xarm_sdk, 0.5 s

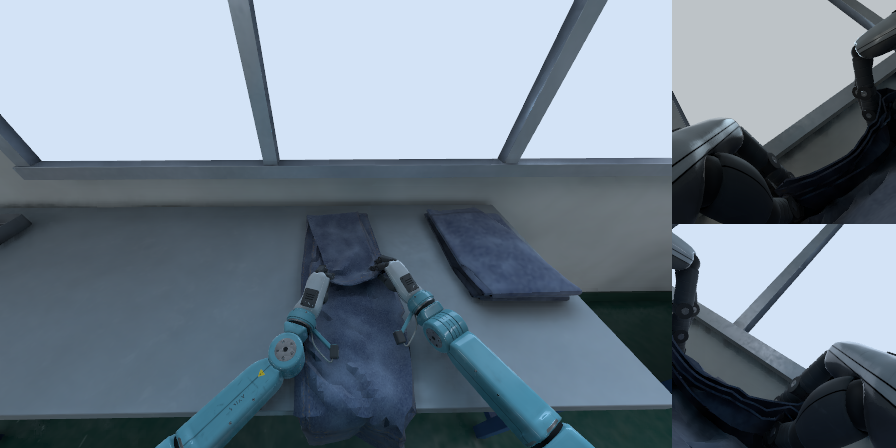R 566 -113 44, 70 43 -58, 53 23 82, 0, tips 12 36 126, 22 50 126, 5 51 126. L 540 18 39, 78 -26 -57, -56 12 -82, 0, tips 13 -39 124, 22 -51 126, 3 -48 124. Base. Head 0 40. Camera 161 0 551, 77 0 -64, 0 -100 0
right.set_servo_cartesian([565.9, -113.1, 43.7, 125.2, -3.7, 118.7])
right.set_gripper_position(0)
right.move_thumb(12.2, 36.4, 125.6)
right.move_index(21.6, 49.9, 125.5)
right.move_middle(4.9, 51.1, 126.3)
left.set_servo_cartesian([539.8, 17.9, 39.4, -125.1, -3.2, -106.6])
left.set_gripper_position(0)
left.move_thumb(13.2, -39.2, 124.1)
left.move_index(21.9, -51.4, 126.0)
left.move_middle(2.9, -48.3, 124.3)
base.move(0.0, 0.0, 0.0)
head.move(0.0, 40.0)

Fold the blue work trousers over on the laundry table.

right.set_servo_cartesian([570.0, -112.7, 58.7, 124.8, -3.5, 120.0])
right.move_thumb(16.8, 56.5, 118.8)
right.move_index(19.7, 38.3, 120.7)
right.move_middle(4.5, 45.3, 123.1)
left.set_servo_cartesian([544.2, 17.9, 54.2, -125.0, -3.4, -105.8])
left.move_thumb(18.6, -67.9, 110.9)
left.move_index(18.7, -29.8, 116.1)
left.move_middle(4.6, -41.3, 120.3)
base.move(-0.1, 0.0, 0.0)
